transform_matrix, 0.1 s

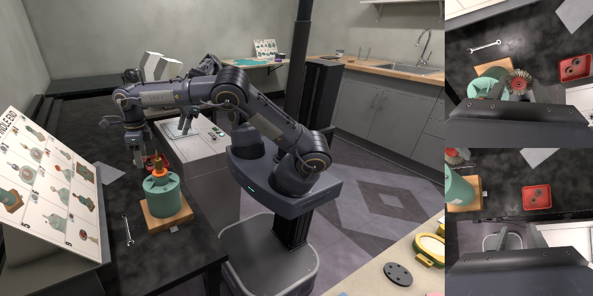R 335 -241 953, 38 0 -93, 0 -100 0, 48. L 536 -102 940, 0 0 -100, -35 -94 0, 56. Base. Camera 609 622 1366, -41 -77 -49, -88 48 0
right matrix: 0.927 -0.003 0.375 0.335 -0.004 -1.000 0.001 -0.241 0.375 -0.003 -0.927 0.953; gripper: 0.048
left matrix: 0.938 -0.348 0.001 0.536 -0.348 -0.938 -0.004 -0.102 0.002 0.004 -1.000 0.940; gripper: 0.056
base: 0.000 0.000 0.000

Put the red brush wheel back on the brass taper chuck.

right matrix: 0.927 -0.004 0.376 0.335 -0.004 -1.000 0.001 -0.241 0.376 -0.003 -0.927 0.953
left matrix: 0.937 -0.348 -0.003 0.532 -0.348 -0.937 0.000 -0.081 -0.003 0.001 -1.000 0.990; gripper: 0.046
